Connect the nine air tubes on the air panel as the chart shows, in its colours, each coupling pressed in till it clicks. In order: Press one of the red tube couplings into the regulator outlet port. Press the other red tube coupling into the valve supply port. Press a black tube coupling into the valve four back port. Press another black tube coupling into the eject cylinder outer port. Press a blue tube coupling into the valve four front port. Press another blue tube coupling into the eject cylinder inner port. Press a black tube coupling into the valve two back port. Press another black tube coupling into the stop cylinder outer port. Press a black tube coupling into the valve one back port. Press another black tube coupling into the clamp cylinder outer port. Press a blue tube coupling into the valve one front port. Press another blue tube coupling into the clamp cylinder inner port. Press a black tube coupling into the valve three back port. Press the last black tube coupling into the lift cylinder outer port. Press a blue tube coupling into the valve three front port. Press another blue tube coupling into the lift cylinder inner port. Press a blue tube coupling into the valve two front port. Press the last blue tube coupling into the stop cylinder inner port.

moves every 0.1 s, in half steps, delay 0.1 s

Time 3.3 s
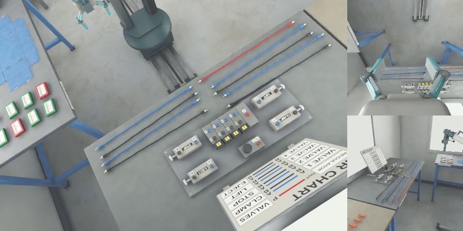C569 R386686421500600500586500551096e384639444

hold
B503500500
B511500500
B523500500
B535500500
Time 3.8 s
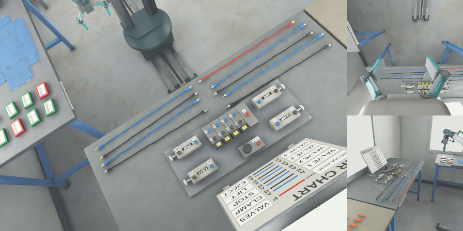C569 R387686419500600500586500551096e385639443

B546500500
B554500500
B561500500
B566500500
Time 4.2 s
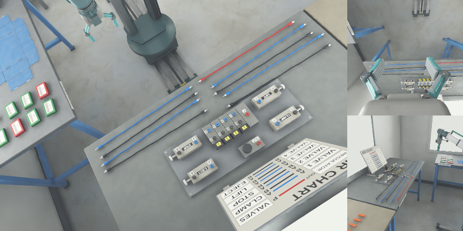C569 R397686402500600500586500551096e394639428

B570500500
B570500500
B569500500
B565500500
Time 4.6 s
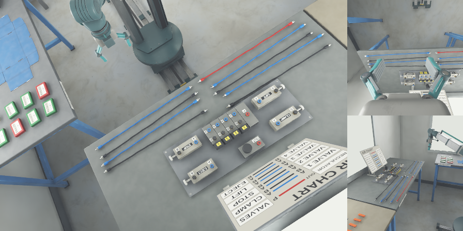C569 R412686377500600500586500551096e408639403

B560500500
B553500500
B544500500
B534500500
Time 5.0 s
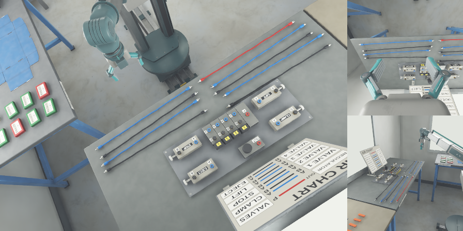C569 R425686356500600500586500551096e421639381

B522500500
B510500500
hold
hold
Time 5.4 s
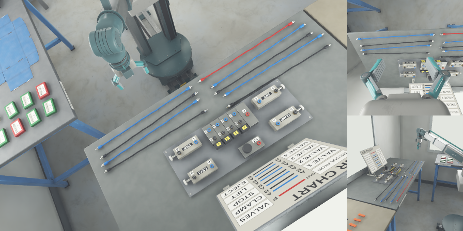C569 R429686349500600500586500551096e426639373

R505504503500498503460 B501500500
R512512505501494504460
R526522512501486510460
R535534520502478514460
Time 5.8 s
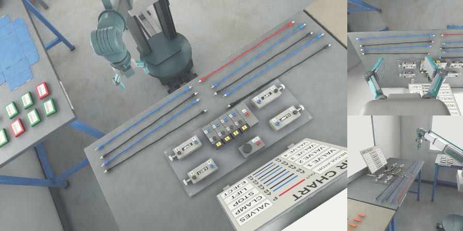C569 R430687350499600500585501552086e427639373

R550546528501470520460
R562558534502464524460
R571562537505460527470
R573564543506458529500
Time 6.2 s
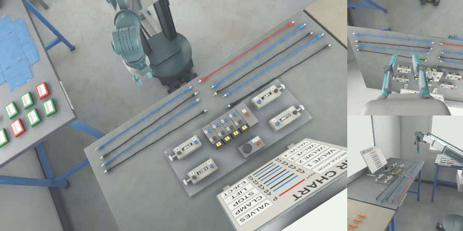C569 R437694354488599500575509565029e437645376

R575564542506458529500
R575564542505458530500
R573562543505458530500
R572562541507458530500
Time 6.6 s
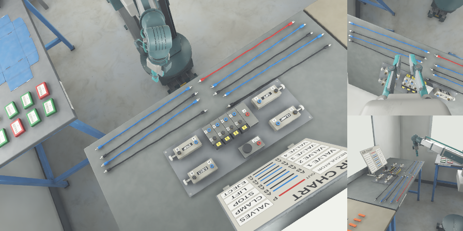C569 R448704361473596498557517580021e454655383

R572562541507458530500
R572562541509458532500
R572560541509458532500
R572558541510458531500
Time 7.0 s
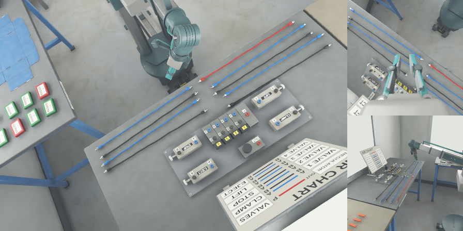C569 R459714367458590494534522591021e471666391

R572558541510458531500
R572558541510458531500
R573560540507458530500
R573560540507458530500
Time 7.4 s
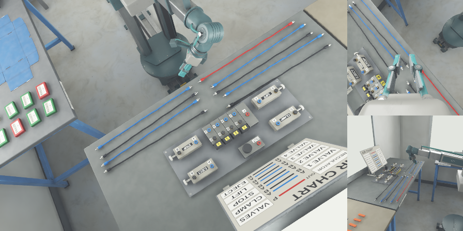C569 R470723374445583488509521597021e486678400

R573560540507458530500
R572560541510460531500
R572560541510460531500
R573562540510460531500
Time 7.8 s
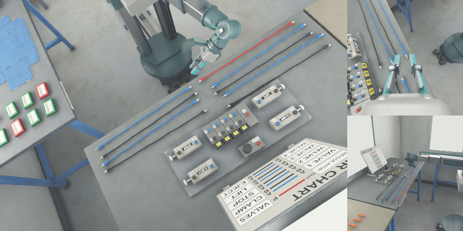C569 R482732380436573478484516597021e500690410

R573564540509458532500
R569568538507460530500
R560570533508464528500
R548570525507470523500
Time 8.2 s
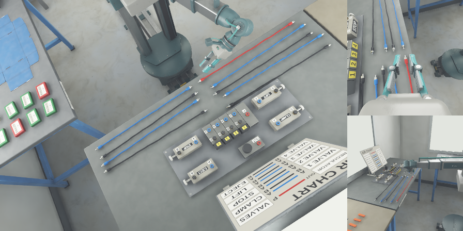C569 R492742386430563466461507592021e513703421

R531560515506478516500
R516548510
R505530503
hold
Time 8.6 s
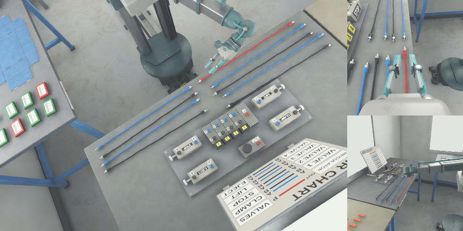C569 R497751389429557459451501587021e519715427

R500506500500498500500
hold
hold
hold
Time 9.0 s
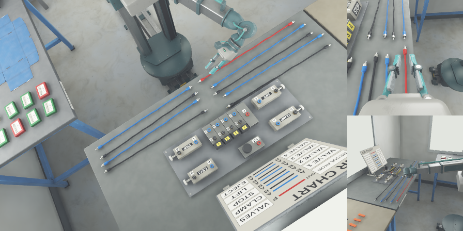C569 R497752389429557459450500587021e519716428

R495502497
R486504493
R473510484
R459518477
R451526470500498503500
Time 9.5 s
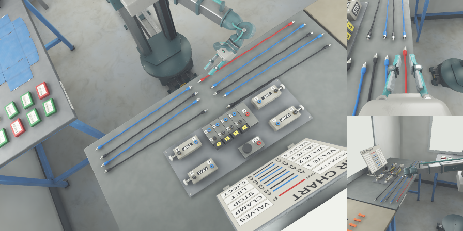C569 R496753388429557459450500586021e517717427

R451532470
R462534477
R473534484
R484530490
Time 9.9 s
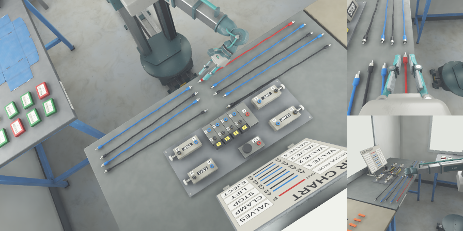C569 R489757383429557458449500586021e511721424

R492524494
hold
hold
hold
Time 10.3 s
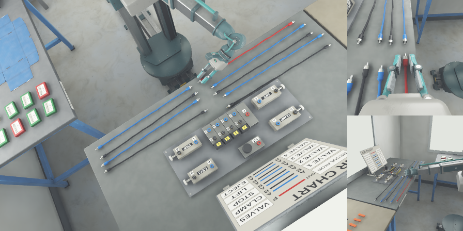C569 R487761382429556458449500586021e510724423

R500502500500500500490
R500502500500500500490
R500502500500500500490
R500502500502500499481
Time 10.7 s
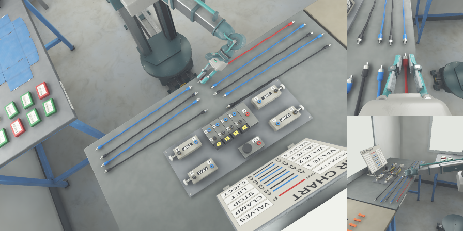C569 R487761382429556458449500586015e510725423

hold
hold
hold
R500502500500500500500
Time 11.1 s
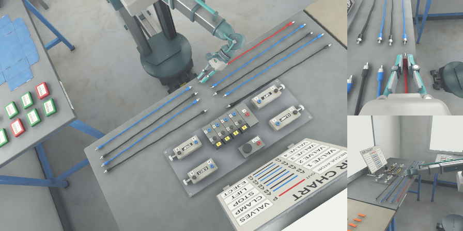C569 R487761382429557458449500586012e510724423

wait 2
R500492500
R502480496500502497500
R508462488497508490500
R516448476493514482500
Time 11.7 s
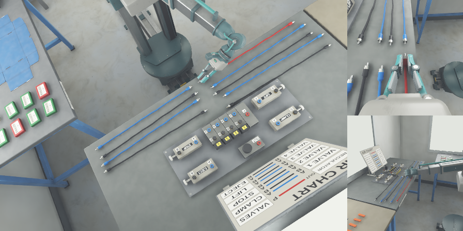C569 R487761382429557458449500586012e509724423

R526444460491520474500
R533450449490524467500
R539460441489528462500
R542468438488530461500
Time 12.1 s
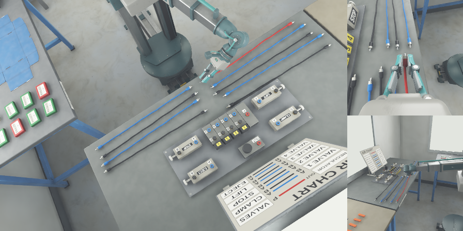C569 R490753377433563462457509590012e511714416

R541476440488530461500
R536480443487528463500
R526488460491520474500
R515492477
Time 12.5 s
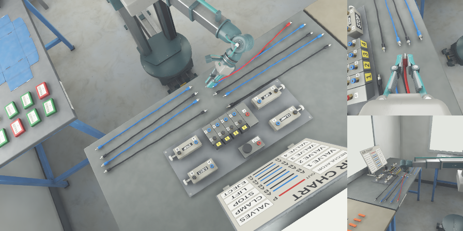C569 R496748368441574468475522594012e513705405

hold
hold
hold
hold
